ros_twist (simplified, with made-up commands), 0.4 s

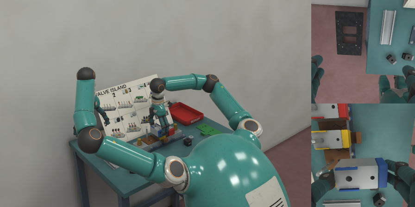R 446 12 134, 0 0 -100, -100 0 0, 70, tips 0 -46 145, 12 41 147, -12 41 147. L 470 346 261, 0 0 -100, 0 -100 0, 126, tips 0 75 145, 12 -74 147, -12 -74 147. Base. Camera -750 920 1007, 72 -54 -44, -61 -79 -3

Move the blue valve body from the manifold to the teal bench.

right_twist: {linear: {x: -0.170, y: -0.021, z: -0.155}, angular: {x: 0.00, y: 0.00, z: -0.01}}
right_gripper: {position: 0.055}
right_thumb: {thumb_x: 0.000, thumb_y: 0.000, thumb_z: 0.000}
right_index: {index_x: 0.000, index_y: 0.000, index_z: 0.000}
right_middle: {middle_x: 0.000, middle_y: 0.000, middle_z: 0.000}
left_twist: {linear: {x: 0.000, y: 0.000, z: 0.000}, angular: {x: 0.00, y: 0.00, z: 0.00}}
left_gripper: {position: 0.126}
left_thumb: {thumb_x: 0.000, thumb_y: 0.000, thumb_z: 0.000}
left_index: {index_x: 0.000, index_y: 0.000, index_z: 0.000}
left_middle: {middle_x: 0.000, middle_y: 0.000, middle_z: 0.000}
cmd_vel: {linear: {x: 0.000, y: 0.000}, angular: {z: 0.000}}
